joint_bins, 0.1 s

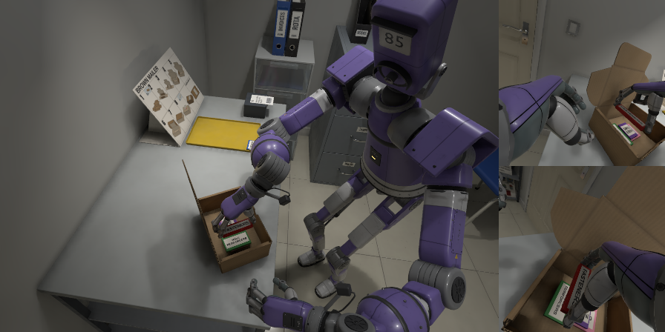R joints 84 7 -57 90 20 -95 56, 577 44 113, 0 0 -100, 100 0 0, 92, tips 14 -8 124, 24 99 126, 7 99 125, -10 43 56. L joints 56 42 -9 80 98 -66 0, 575 237 141, -6 -81 -59, -97 17 -14, 40, tips 15 -19 125, 22 -75 125, 4 -74 125, -13 -75 122. Torso joints 422. Base. Camera 740 446 805, -31 -63 -71, -92 39 4

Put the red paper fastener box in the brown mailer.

123 129 126 126 124 134 129 206 128 128 128 128 128 128 128 128 128 128 128 128 128 128 128 128 128 128 128 108 128 128 128 128 128 128 128 128 128 128 128 128 128 128 128 128
